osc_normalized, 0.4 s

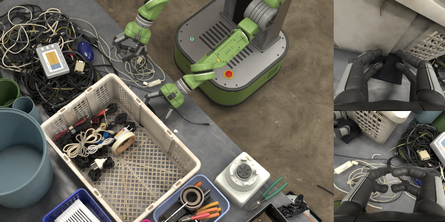R 610 -15 94, 66 9 -74, 49 -81 33, 0, tips 0 0 147, 18 11 108, -18 11 108, -18 -11 108. L 678 190 39, 90 -14 -41, 0 -94 33, 30, tips 18 23 147, 18 -23 147, -18 -23 146, -18 23 146. Camera 1145 805 1795, -28 -30 -91, -75 66 1

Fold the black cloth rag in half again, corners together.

[0.000, 0.000, 0.000, 0.000, 0.000, 0.000, 1.00, 0.000, 0.000, 0.000, 0.000, 0.000, 0.000, 0.000, 0.000, 0.000, 0.000, 0.000, 0.000, -0.002, -0.001, -0.009, 0.011, 0.004, 0.001, 0.52, 0.000, 0.000, 0.000, 0.000, 0.000, 0.000, 0.000, 0.000, 0.000, 0.000, 0.000, 0.000]
